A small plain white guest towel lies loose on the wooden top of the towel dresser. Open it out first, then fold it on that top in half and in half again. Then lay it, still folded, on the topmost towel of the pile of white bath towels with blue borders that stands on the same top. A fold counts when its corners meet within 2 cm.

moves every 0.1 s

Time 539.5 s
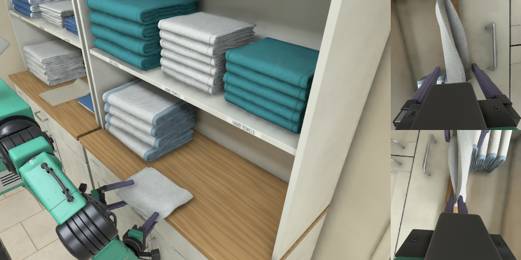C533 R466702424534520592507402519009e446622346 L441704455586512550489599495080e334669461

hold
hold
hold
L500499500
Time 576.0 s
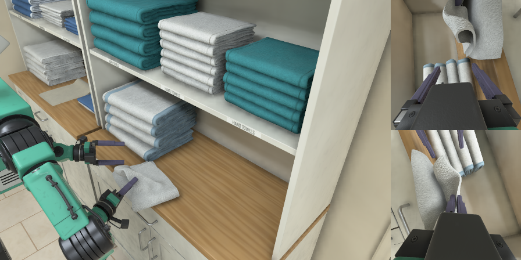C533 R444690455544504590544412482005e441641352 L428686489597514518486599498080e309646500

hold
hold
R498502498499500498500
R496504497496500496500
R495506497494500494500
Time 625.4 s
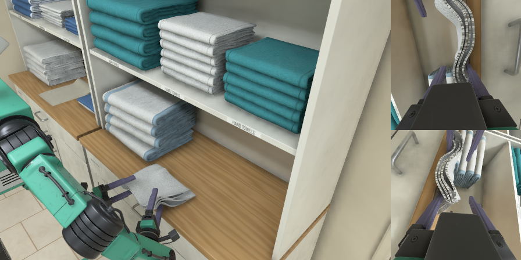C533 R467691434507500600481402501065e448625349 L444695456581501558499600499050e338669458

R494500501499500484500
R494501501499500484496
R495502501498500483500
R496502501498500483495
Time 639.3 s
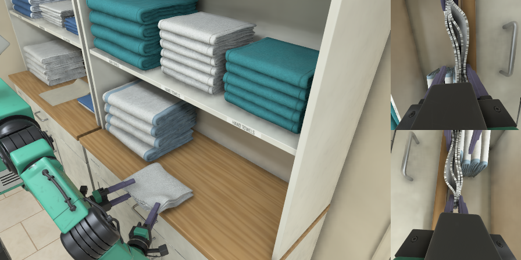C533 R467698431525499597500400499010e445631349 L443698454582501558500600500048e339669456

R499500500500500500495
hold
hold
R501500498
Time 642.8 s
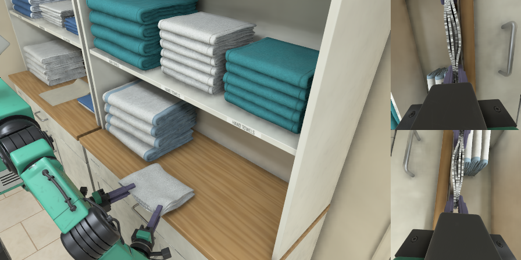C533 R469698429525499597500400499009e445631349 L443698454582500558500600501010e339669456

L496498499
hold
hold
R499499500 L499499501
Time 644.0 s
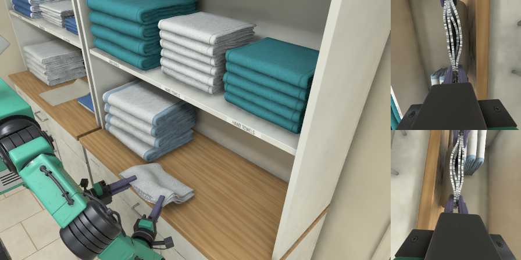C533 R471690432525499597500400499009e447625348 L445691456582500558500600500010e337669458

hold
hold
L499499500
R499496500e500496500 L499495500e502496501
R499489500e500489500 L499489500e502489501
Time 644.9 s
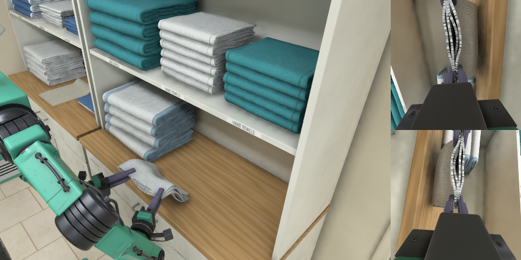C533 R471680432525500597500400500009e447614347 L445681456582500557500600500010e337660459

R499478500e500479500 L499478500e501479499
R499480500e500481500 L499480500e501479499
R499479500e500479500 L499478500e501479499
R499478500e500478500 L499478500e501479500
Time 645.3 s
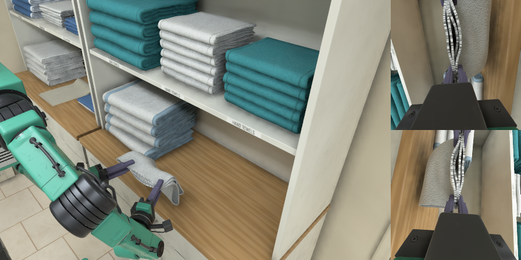C533 R471671432525500597500400500009e447605347 L445671456582500558500600500010e337651459

R498478500e500479500 L498479500e501479500
R498479500e500480500 L498479500e501479499
R499480500e500481501 L499480500e501479499
R499485500e499485502 L499485500e503479499
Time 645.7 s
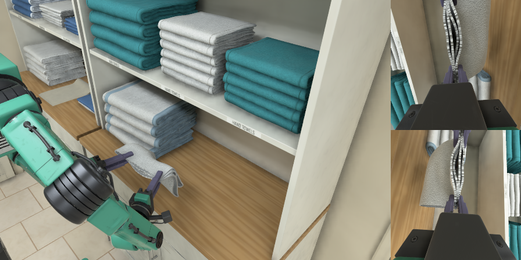C533 R471662432525500597500400500009e447596347 L445663456582500558500600500010e337642459

R499492500 L499492500
hold
hold
hold
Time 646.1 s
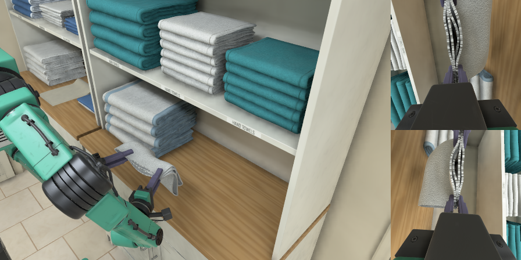C533 R471661432525500597500400500009e447594347 L445661456582500558500600500010e338639459

R498499500
hold
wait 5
R508483509501500500500 L508483510501500498500
R518468518503500499500 L517467519501500497500
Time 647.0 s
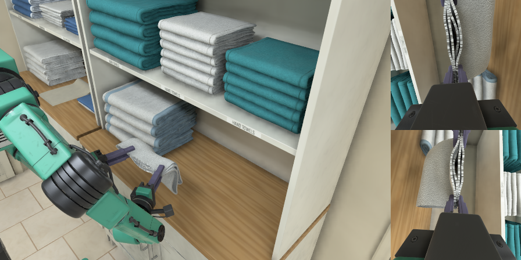C533 R473656435526498597500400498009e447593347 L447656459582498558501600501010e338639460

R522462523503500499500 L521461523501500497500
R522462523503500499500 L522461523502500496500
R522461522504500499500 L522461523503500495500
R522461521505500498500 L521461522503500495500
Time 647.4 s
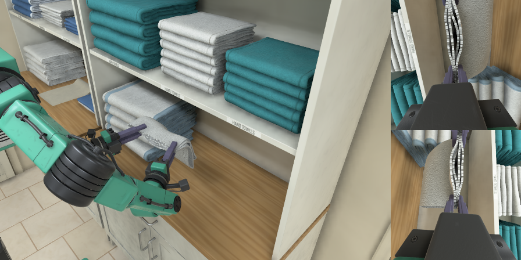C533 R484640445525493596498400493009e449587347 L458640469582493557506600504010e343638464

R522461522506500498500 L521461522504500494500
R522462523507500498500 L521462524505500493500
R519466526508501498500 L518466526505500493500
R513471529507501498500 L513471529504500494500
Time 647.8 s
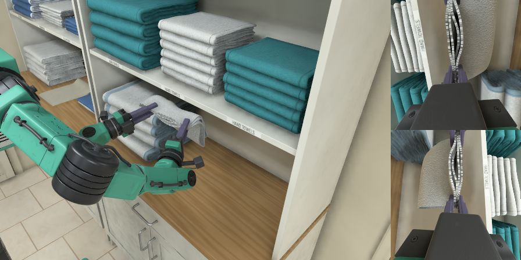C533 R493626455525483595496401484009e451588350 L467626480580483557514598510010e350636469

R504477533506500498500 L503478533503500495500
R495484536504500499500 L493485536502500496500
R486491540503500499500 L485491540
R480496542 L479496543501499498500
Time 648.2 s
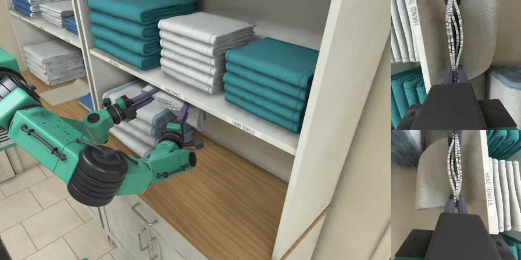C533 R491621471524478594494402479009e453596356 L464621496580479557517598512010e347634478

R477499543 L477498544
R477499544500499500500 L478499544501499498500
R479499543 L479498543501499498500
R481499542500499500500 L480498542501498498500
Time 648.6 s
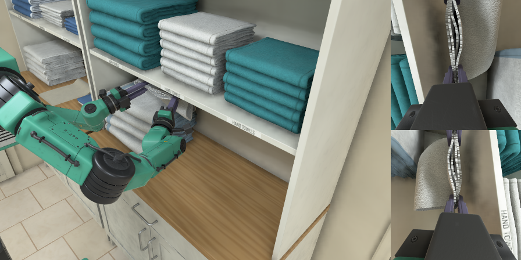C533 R482620490524478595495402479009e453606366 L455621514579478557518597513010e337631488

R482500542500499500500 L481499541
R483500541500499500500 L482499540501498499500
R484500540500499500500 L483499539500498500500
R485500540500499500500 L484499538500498500500
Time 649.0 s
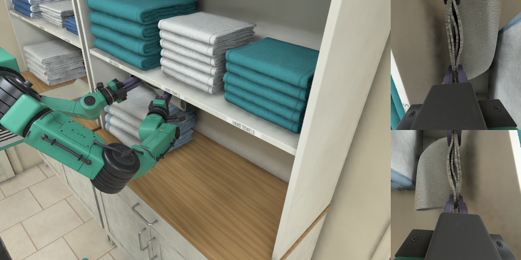C533 R476621508522478595495402479009e453613380 L448621532577478559518597513010e331627496

R486500539500498500500 L485499538
R486500539 L486499538501498499500
R488500538500499499500 L487499537500498499500
R490500536500499500500 L489499535500498500500
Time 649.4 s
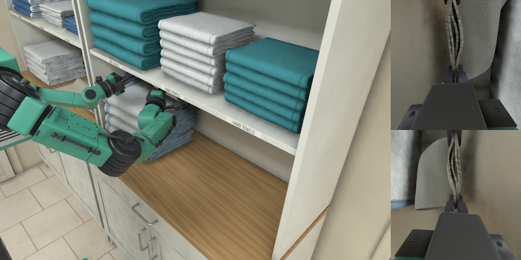C533 R471621525519478596495402479009e451615396 L443621548576478561518597513010e327622501

R495501532500499500500 L494499531
R500501528499499500500 L499499528500499500500
R505501524498499500500 L504500523499499501500
R508502521497499501500 L507500520498498502500
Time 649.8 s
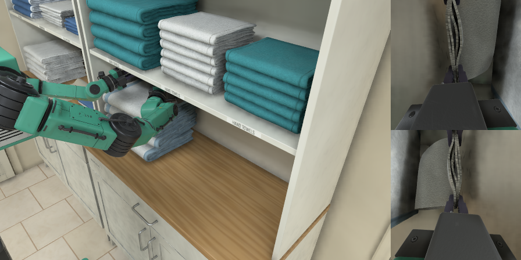C533 R472621538517480596496402481009e449611410 L443622560575479562516598513010e329618505

R509502520 L508500519
R509501518497500501500 L508501517498499502500
R504506509493500501500 L503506509496500506500
R498512499489500502500 L498511500493500509500
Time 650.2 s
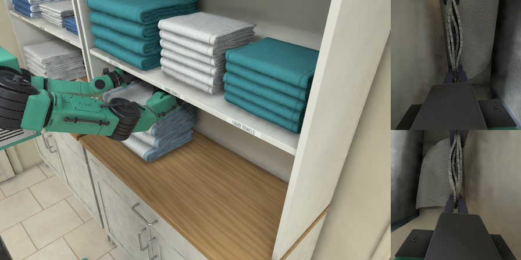C533 R475624545517488598498401488009e448605420 L446624567576488564510599508010e333617506

R493514491487500502500 L493514491492500510500
R490514487487500502500 L491514487492500510500
R488516485488500503500 L489514486493500509500
R486516485489500503500 L487515486493499508500
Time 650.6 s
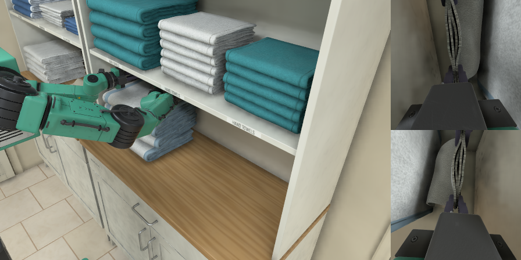C533 R471630540518506598501400505009e451606413 L442630562576505564497600497010e328620503

R484515485490499502500 L486515485494499507500
R484513485492499501500 L486515484495500507500
R484512484493500501500 L485513484496500506500e486493503
R484512484494500501500 L485512484496500504500
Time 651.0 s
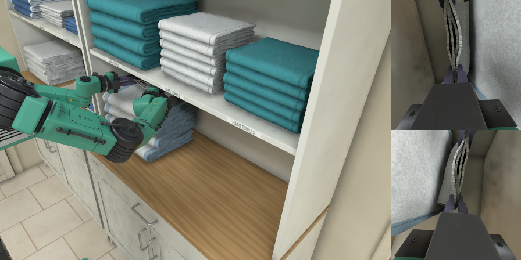C533 R465636534517517597503401517009e451611405 L436636556575516564488599490010e321619503

R485511484495500501500 L486512484497500504500
R486510485496500501500 L488511485497500503500
R491506490 L492506491498500502500
hold
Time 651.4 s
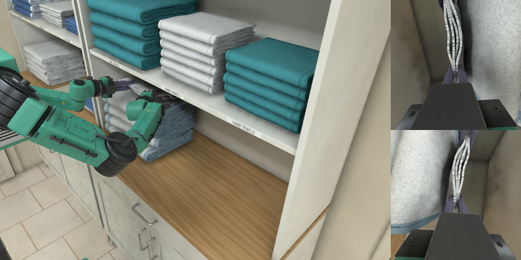C533 R460640529517521596504402520009e448618399 L432640551575520563485598487010e316618502

hold
R500500500
L500500499499500501500
L499499498
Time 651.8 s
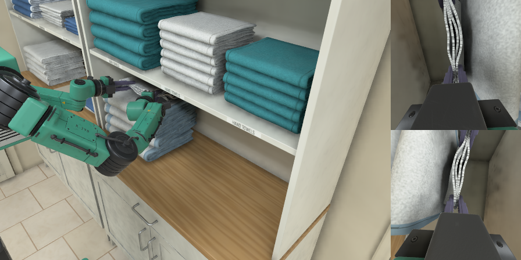C533 R460640529517521596504402520009e448618399 L432640551575521563485598486010e316618503

R499498497499500500500
hold
hold
hold
R496503495499500500500 L496503495499500501500
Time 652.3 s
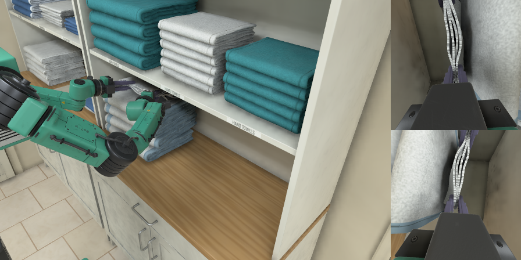C533 R460640529517521596504402521009e448618399 L432640551575521563485598486010e316618503

R492507490498500500500 L492507491499500502500
R491508488497500500500 L490508489499500502500
R491507490 L491507490499500502500
R492508492498500501500 L493508492
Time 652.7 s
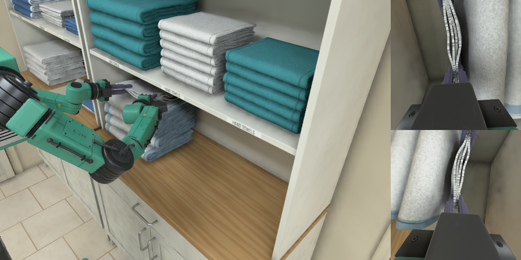C533 R457643525517523596503403523009e445621395 L429643547574523563483597485010e313617502

R494508493498500501500 L495508493499500502500
R497505496 L497505496
L498501498499500501500
hold
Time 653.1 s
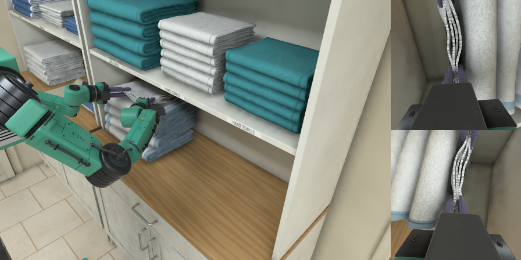C533 R456646524517524596504403524009e444623394 L427646546574524562482597484010e312617501

hold
R499499498
hold
hold
L500500498
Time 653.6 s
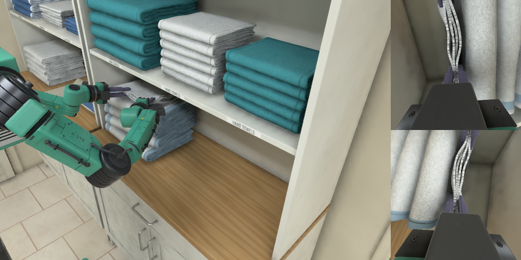C533 R456645523517524596504403524009e444623394 L427646546574524562482597484010e312617501

hold
hold
hold
R499501499 L499500499500500500510
R499503498 L499500499500500500518
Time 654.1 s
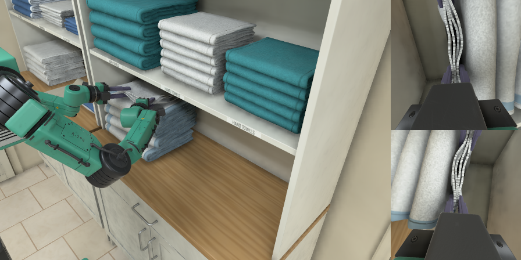C533 R456646523517524596504403524009e444623394 L427646545574524563482597485028e312618501

R499503498 L499498499
L500496499500500500510
L500494500500500500500
L500495499500500500506
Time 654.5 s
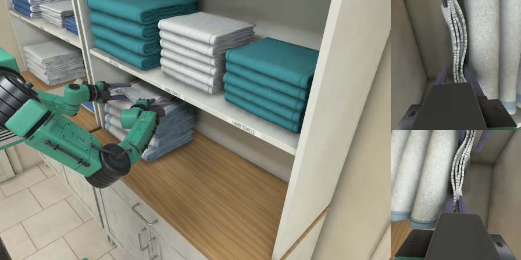C533 R456647523517524596504403524009e444623394 L428644546574524562482597484044e312617501

R499499499499500500500 L497495497
L494496494
L491497492
L488499490
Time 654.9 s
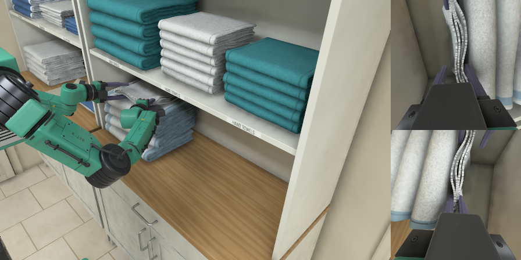C533 R455647523517524596504403524009e444623394 L425643543574524562482597484044e310616501

L485500488
L484500485500500500503
L481499483
L478497482e484485501
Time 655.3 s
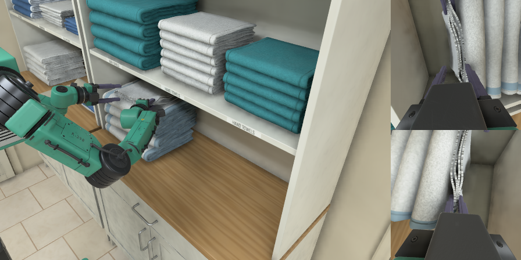C533 R456647523517524596504403524009e444623394 L418643537574524563482597484047e304613500

L477496481e483482503
L479495482
L487497488
L495498495
